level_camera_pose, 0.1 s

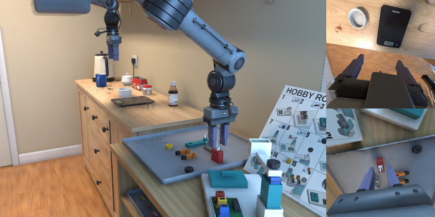R 182 367 927, 0 100 1, -90 0 -44, 34. L -279 158 1689, 0 100 0, 42 0 -91, 94. Base. Camera 441, 0 26 97, 100 0 0
R545592482500600501410500456034 L430540672500600500542500409094 B500500500

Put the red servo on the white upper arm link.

R545596482500600501410500456034 L430539672
